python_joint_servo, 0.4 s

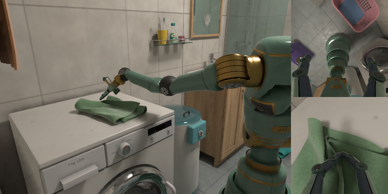R joints -51 41 135 39 52 -66 63, -236 -696 898, 12 -73 -68, -98 3 -21, 0, tips 0 -1 96, 0 5 99. L joints 100 18 -69 102 -82 111 -4, 357 -4 1022, 0 0 -100, 0 -100 0, 83, tips 0 50 96, 0 -49 97. Torso joints 312. Camera 711 -394 1204, -95 -8 -30, -7 100 -3
right.servo_j([-0.888, 0.707, 2.350, 0.682, 0.912, -1.144, 1.106])
right.gripper.move(0.000)
right.move_thumb(0.000, -0.001, 0.096)
right.move_index(0.000, 0.005, 0.099)
left.servo_j([1.743, 0.315, -1.204, 1.773, -1.427, 1.935, -0.075])
left.gripper.move(0.083)
left.move_thumb(0.000, 0.050, 0.096)
left.move_index(0.000, -0.049, 0.097)
torso.move(0.312)

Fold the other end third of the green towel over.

right.servo_j([-0.861, 0.689, 2.361, 0.723, 0.907, -1.140, 1.177])
right.move_thumb(0.000, 0.016, 0.083)
right.move_index(0.000, -0.025, 0.074)
